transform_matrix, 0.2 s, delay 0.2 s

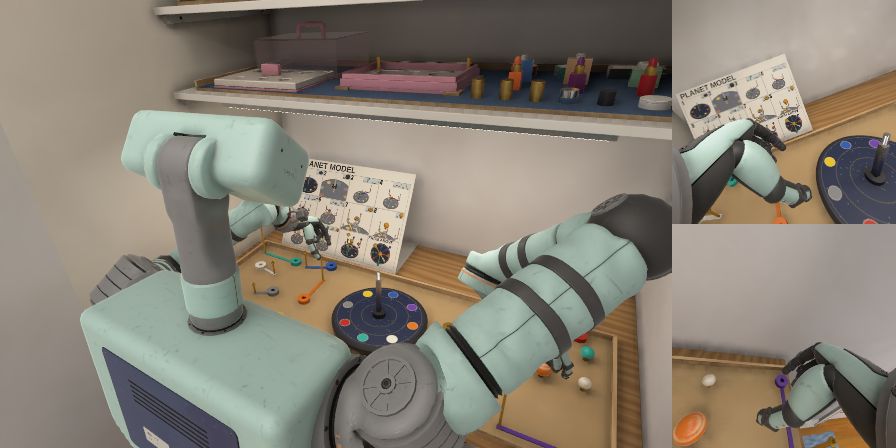R 423 -343 145, 32 -19 -93, -51 -86 0, 36, tips 13 6 104, 12 73 105, 5 37 62. L 491 187 192, 9 -43 -90, -98 -20 0, 36, tips 13 -6 104, 12 -72 105, 5 -36 62. Base. Camera -220 -345 737, 72 50 -48, 54 -84 -6
right matrix: 0.801 -0.505 0.321 0.423 -0.468 -0.863 -0.190 -0.343 0.373 0.003 -0.928 0.145; gripper: 0.036; thumb: 0.013 0.006 0.104; index: 0.012 0.073 0.105; middle: 0.005 0.037 0.062
left matrix: 0.178 -0.980 0.085 0.491 -0.880 -0.197 -0.432 0.187 0.441 0.002 -0.898 0.192; gripper: 0.036; thumb: 0.013 -0.006 0.104; index: 0.012 -0.072 0.105; middle: 0.005 -0.036 0.062
base: 0.000 0.000 0.000

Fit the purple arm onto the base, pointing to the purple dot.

right matrix: 0.645 -0.714 0.274 0.401 -0.655 -0.700 -0.283 -0.371 0.394 0.004 -0.919 0.132; thumb: 0.012 0.006 0.104
